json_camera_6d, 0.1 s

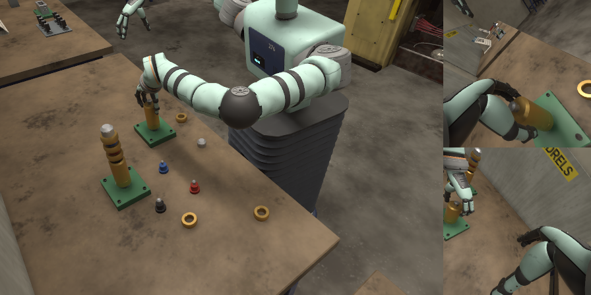R -292 -393 1063, 0 73 68, -75 45 -48, 81, tips 13 -10 103, 18 89 104, 3 89 105. L -232 -130 1009, 0 74 67, 72 46 -51, 52, tips 14 -7 104, 20 -72 105, 5 -71 105. Base. Camera 705, 0 -73 -68
{"right": {"position": [-0.292, -0.393, 1.063], "rotation": [0.659, 0.512, -0.551, -0.752, 0.451, -0.481], "gripper": 0.081, "thumb": [0.013, -0.010, 0.103], "index": [0.018, 0.089, 0.104], "middle": [0.003, 0.089, 0.105]}, "left": {"position": [-0.232, -0.130, 1.009], "rotation": [0.690, -0.489, 0.534, 0.724, 0.464, -0.510], "gripper": 0.052, "thumb": [0.014, -0.007, 0.104], "index": [0.020, -0.072, 0.105], "middle": [0.005, -0.071, 0.105]}, "base": [0.000, 0.000, 0.000]}

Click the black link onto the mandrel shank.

{"right": {"position": [-0.292, -0.393, 1.064], "rotation": [0.659, 0.513, -0.550, -0.752, 0.450, -0.481], "gripper": 0.081, "thumb": [0.013, -0.010, 0.103], "index": [0.018, 0.089, 0.104], "middle": [0.003, 0.089, 0.105]}, "left": {"position": [-0.232, -0.132, 1.010], "rotation": [0.324, -0.640, 0.697, 0.946, 0.223, -0.235], "gripper": 0.051, "thumb": [0.014, -0.007, 0.104], "index": [0.020, -0.071, 0.105], "middle": [0.005, -0.072, 0.105]}, "base": [0.000, 0.000, 0.000]}
